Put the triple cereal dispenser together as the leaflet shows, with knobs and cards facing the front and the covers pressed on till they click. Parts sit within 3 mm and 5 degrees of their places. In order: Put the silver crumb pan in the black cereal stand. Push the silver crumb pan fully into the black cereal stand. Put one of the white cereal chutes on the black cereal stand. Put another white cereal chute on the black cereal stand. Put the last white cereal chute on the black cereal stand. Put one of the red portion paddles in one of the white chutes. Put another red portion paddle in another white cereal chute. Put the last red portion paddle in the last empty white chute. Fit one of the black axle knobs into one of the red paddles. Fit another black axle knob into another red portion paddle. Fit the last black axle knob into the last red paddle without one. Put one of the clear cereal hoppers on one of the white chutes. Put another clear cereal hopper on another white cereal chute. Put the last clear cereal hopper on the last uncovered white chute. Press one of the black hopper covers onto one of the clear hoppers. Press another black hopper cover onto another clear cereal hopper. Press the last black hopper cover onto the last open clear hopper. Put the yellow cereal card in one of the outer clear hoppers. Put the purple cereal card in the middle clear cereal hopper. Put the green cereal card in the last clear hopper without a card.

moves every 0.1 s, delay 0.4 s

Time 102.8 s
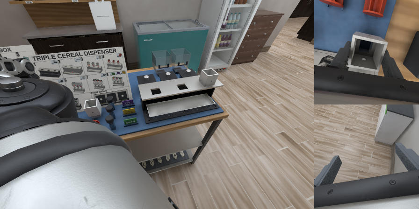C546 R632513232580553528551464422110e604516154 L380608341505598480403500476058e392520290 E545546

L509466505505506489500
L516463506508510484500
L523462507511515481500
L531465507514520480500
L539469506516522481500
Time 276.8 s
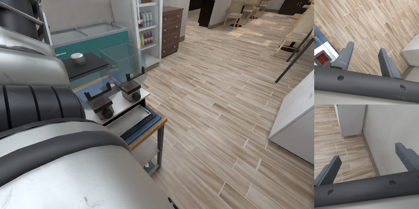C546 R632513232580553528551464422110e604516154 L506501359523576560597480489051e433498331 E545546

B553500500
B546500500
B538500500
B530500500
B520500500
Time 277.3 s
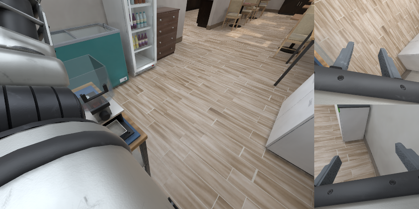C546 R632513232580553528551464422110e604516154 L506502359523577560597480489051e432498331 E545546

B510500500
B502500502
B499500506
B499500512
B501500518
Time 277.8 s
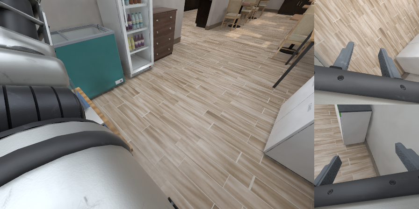C546 R632513232580553528551464422110e603516154 L506502359522577560597480489051e432498331 E545546

B501500523
R500500501 B501500529
L499500500 B500500535
B500500540
L499500500 B500500544
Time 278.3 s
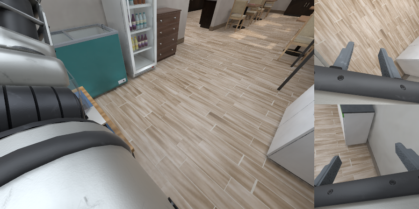C546 R632513232580553528551464422110e604516155 L506501359523576560597480489051e432498331 E545546

R500500501 B500500549
B500500554
L499500500 B500500559
B500500563
B500500566
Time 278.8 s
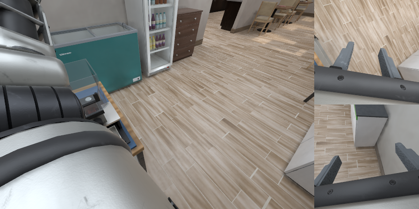C546 R632513232580553528551464422110e604516154 L505501359523576560597480489051e432498331 E545546

B500500569
B500500573
B500500576
B500500578
B500500579
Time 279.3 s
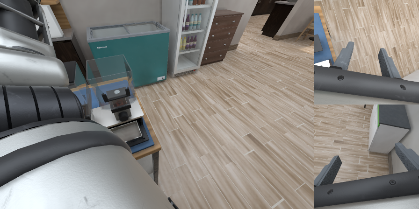C546 R632513232580553528551464422110e604516154 L505501359523576560597480489051e432498331 E545546

B500500581
L499500500 B500500582
B500500583
B500500583
B500500583
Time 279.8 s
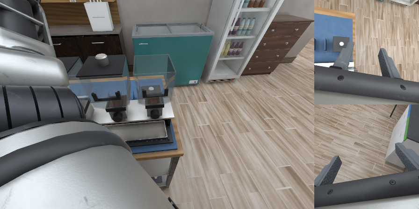C546 R632513232580553528551464422110e606516158 L505501359523576560597480489051e429498329 E545546

R500500500 B500500582
B500500582
B500500580
B500500578
B500500576
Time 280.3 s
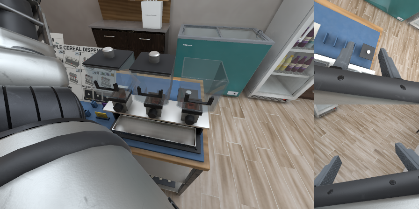C546 R632513232580553528551464422110e604516154 L505501359523576560597480489051e432498331 E545546

B500500574
B500500571
L501500500 B500500567
B500500564
B500500560
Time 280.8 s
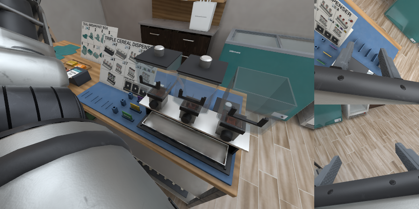C546 R632513232580553528551464422110e604516154 L505501359523576560597480489051e432498331 E545546

B500500556
B500500551
B500500546
R500500499 B500500541
B500500536
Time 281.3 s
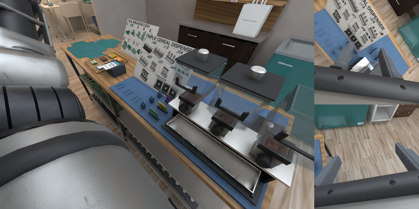C546 R632513232580553528551464422110e604516154 L505501359523576560597480489051e432498331 E545546

L501500500 B500500531
B500500526
B500500520
B500500514
R500500499 L501500500 B500500508
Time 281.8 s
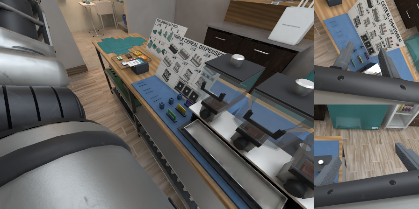C546 R632513232580553528551464422110e605516156 L505501359523576560597480489051e431498330 E545546

hold
hold
hold
hold
E497500
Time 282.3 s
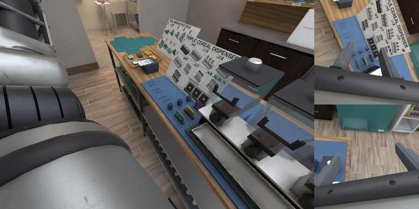C546 R632513232580553528551464422110e604516154 L506501360523576560597480489051e432498331 E545546

E481499
E454498
E422497
E392495
E369494
E354493
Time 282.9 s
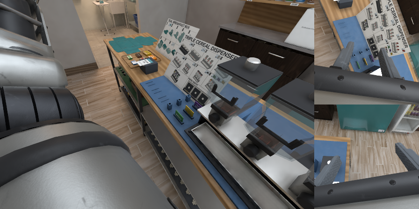C546 R632513235579553529553464423110e605516156 L503502360521576561598480491051e430498330 E544546

E350493
E356493
E373494
E398495
E431497
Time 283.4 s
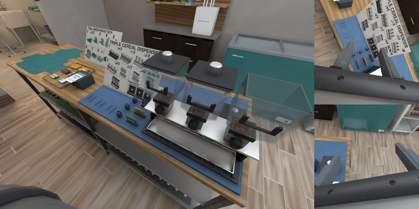C544 R607513306550553568586464464110e629516226 L431502339484576562586480546051e387499274 E510544

hold
hold
hold
hold
hold
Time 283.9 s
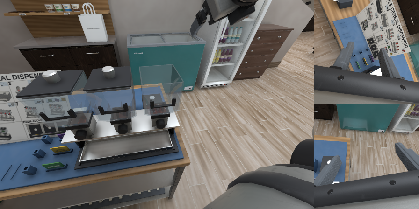C542 R538514355498553585590464525110e604517305 L378503273449576540540480590051e383499195 E472543

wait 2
R496504501497502503460
R491509503493504506460
R484517505487508509460
R477523507482511513480
R471528509479515517500
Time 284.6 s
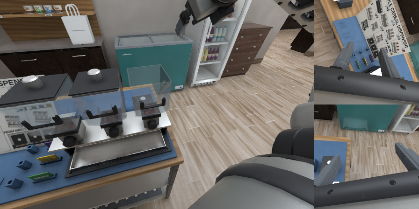C542 R531514357493553584589464530110e599517310 L376503266447576537535480592051e385499188 E469543

R468532510477519518500
R468534511476522517500
R469534511477523517500
R470534511478524516500
R471535511479525514500
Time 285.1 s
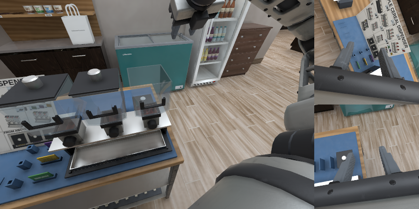C542 R521524360493573568598492519050e590514318 L376503266447576537535480592051e385499188 E469543

R472537511481526512500e474507511
R473538510482527511500
R475538509482528510500
R477539508482527510500
R479540507483527509500
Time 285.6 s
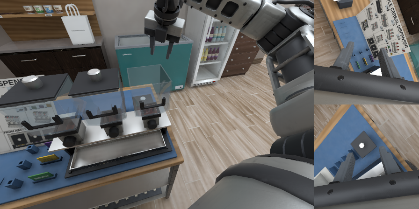C542 R503544367490593535593521470050e574516327 L376503266447576537535480592051e385499188 E469543

R480541506484527507500
R482541505486524506500
R485539504488521505500
R490534503491516504500
R493527502494511502500
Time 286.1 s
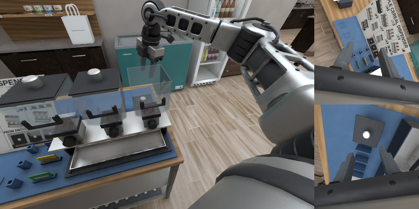C542 R490566372483598507559516421050e561524332 L376503266447576537535480592051e385499188 E469543

R496518501497506501500
R499511500
hold
R500501500
hold
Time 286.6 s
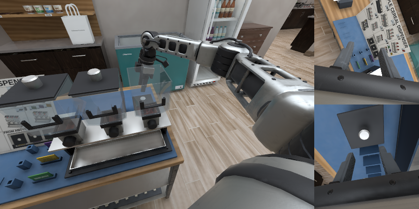C542 R482586374475597494526500403050e553534333 L376503266447576537535480592051e385499188 E469543

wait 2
R501502500
R501505501
R501510501
R500514501
R500520501500500501500
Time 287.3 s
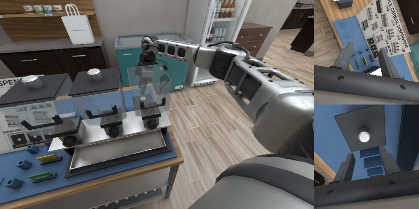C542 R482588374474596494524500403050e553536333 L376503266447576537535480592051e385499188 E469543

R501524500
R501525500500501500500
R500522501
R499515500
R500510500
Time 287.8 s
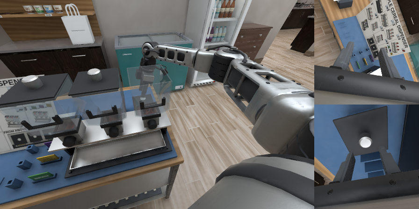C542 R482595374474596493524500403050e553539333 L376503266447576537535480592051e385499188 E469543

hold
R500501500
R500500500500500500469
hold
R500500500
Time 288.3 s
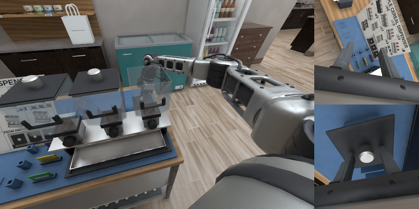C542 R483605374474596494524500403050e552543332 L376503266447576537535480592051e385499188 E469543

hold
hold
hold
R500496500
R500492500
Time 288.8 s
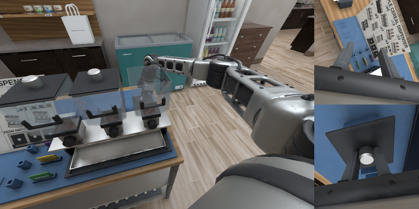C542 R483606374474596494524500403029e552543332 L376503266447576537535480592051e385499188 E469543

R500485499
R500478498500500501500
R501468498499500503500
R502461496498499505500
R504455495498500506500
R505452493498500506500e517480499
R505450492498500506500
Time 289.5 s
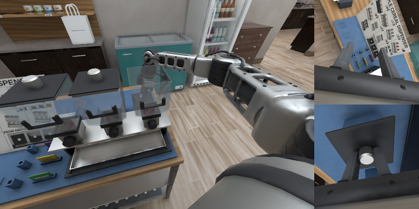C542 R483601374474596494524500403029e553541332 L376503266447577537535480592051e385499188 E469543

R506450491498500506500
R507450490499500505500
R507451490499500503500
R507452488499500502500
R508452485
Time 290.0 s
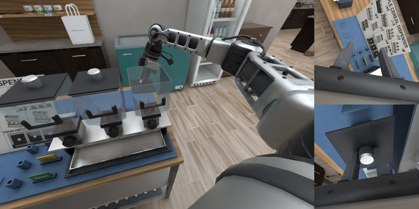C542 R485574371463592491524500403029e562531332 L376503266447576537535480592051e385499188 E469543

R509454482
R509457478500499498500
R508464471500499496500
R507470465501500496500
R507480460501500495500
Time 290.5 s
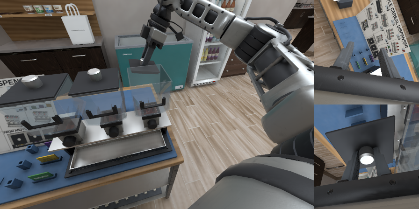C542 R489547364457590490524500403029e567522330 L376503266447577537535480592051e385499188 E469543

R506489456501500493500
R504498457502500493500e505490496
R502506461501500493500
R501510470501500495500
R500512480500500496500
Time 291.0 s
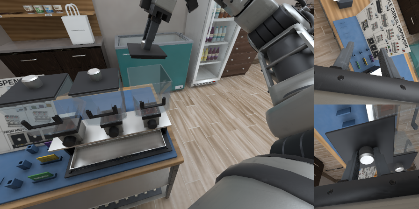C542 R493529349462592491524500403029e570515328 L376503266447577537535480592051e385499188 E469543

R500510490
R500507496
hold
R500501500
hold
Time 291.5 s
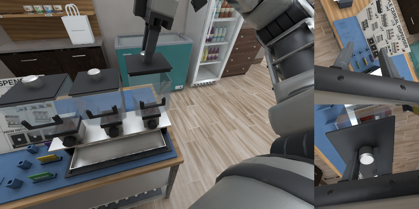C542 R494531328474596494524500403029e572512327 L376503266447576537535480592051e385499188 E469543

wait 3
R500500500501499500500
hold
R501501500
R501503500
R501505500
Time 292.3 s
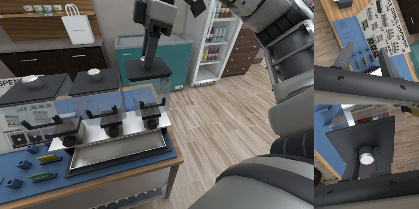C542 R494533327475596493524500403029e572513327 L376503266447576537535480592051e385499188 E469543

R500506500
R500507500
R500508500
R500508500
R500506500
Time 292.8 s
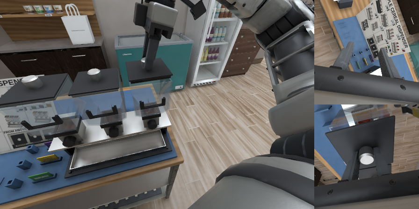C542 R494535327475597494524500403029e573514327 L376503266447576537535480592051e385499188 E469543

R500506500
R500506500
R500507500
hold
hold
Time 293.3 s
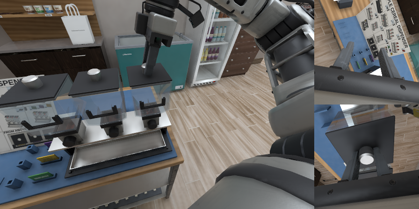C542 R494538327474596494524500403029e574515327 L376503266447576537535480592051e385499188 E469543

hold
R500505500
R500503500
R500501500
R500498500
R500496500
R500495500
R500496500
hold
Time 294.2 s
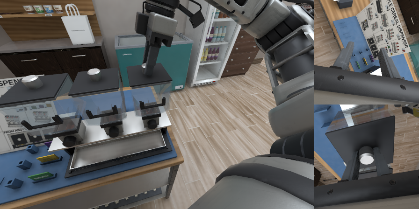C542 R494538327474596494524500403029e574515327 L376503266447577537535480592051e385499188 E469543

hold
hold
hold
hold
hold
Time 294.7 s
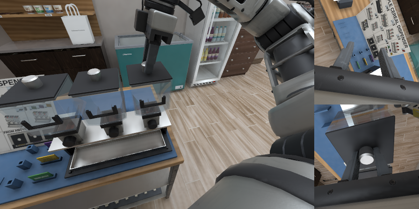C542 R494537327475597494524500403029e573515327 L376503266447576537535480592051e385499188 E469543

R500501500
R500502500
R500502500
R500502499
R500502499
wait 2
R500501500500500500521
hold
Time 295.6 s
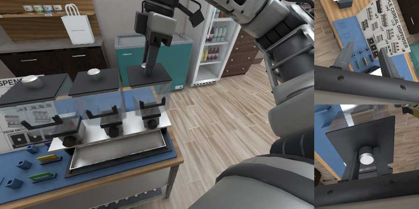C542 R494538327475597494524500403029e574515327 L376503266447576537535480592051e385499188 E469543

hold
hold
R500497500
R500493500
R500487500
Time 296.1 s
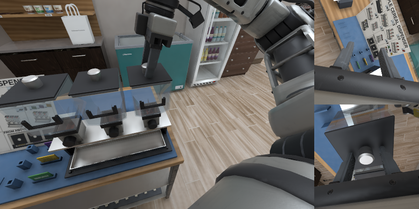C542 R494538327474597494524501403050e574515327 L376503266447576537535480592051e385499188 E469543

R501481501502501501500
R506477504505502502500
R513476508509503503500
R522479514516505504500e522493489
R530484520522508504500e532498485
R535488526526509503500e534504483
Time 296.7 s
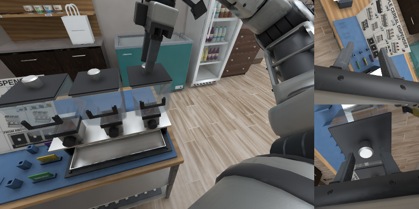C542 R494533327474596495524502403050e573513327 L376503266447576537535480592051e385499188 E469543

R538490530528510501500
R538490533529510498500
R537489533529510495500
R533489531528509493500
R527489527525508492500
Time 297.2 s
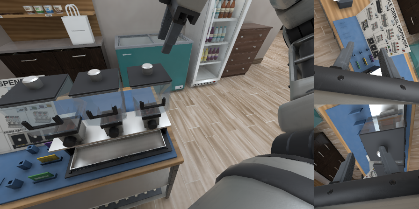C542 R508523336470590531512536407050e586512320 L376503266447576537535480592051e385499188 E469543

R520491520519506493500
R513493514512504495500
R507496508507502497500
hold
hold
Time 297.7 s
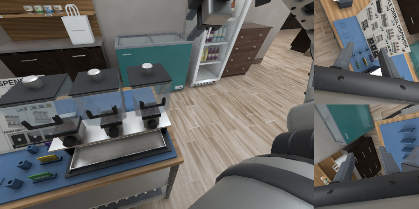C542 R527517353487563577504578437050e597518312 L376503266447576537535480592051e385499188 E469543

R499500500
hold
L501503502501500500525
L502508505502500499500
L503516509504500497500
L505525513506500496500
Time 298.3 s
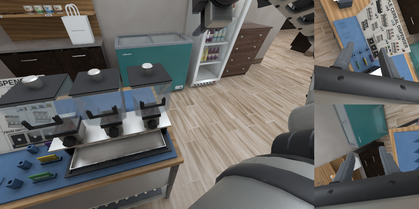C542 R531515357493553584506585447050e599519311 L376503266447576537535480592051e385499188 E469543

R500500500 L507534517507500495500
L508541519508499494500
L507545519510496491500
L507547517511492487500e496516496
L508548516511486482500e497511500
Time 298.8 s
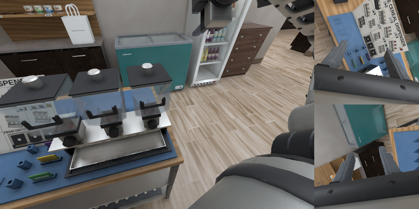C542 R531515357493553584506585447050e599519311 L377510270450576541534473590076e384503188 E469543

L508548515512480476500
L508549515512475472500
L508549514510471471500
L508549514507469471500
L509548514505468472500
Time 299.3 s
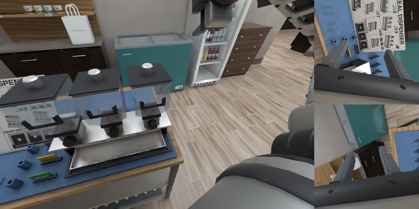C542 R531515357493553584506585447050e599519311 L382535280460577550513451586076e381511187 E469543

L509548514503467473500e497501522
L509548514500467475500
L509547514497466477500
L509548514495464479500
L509547514494465482500
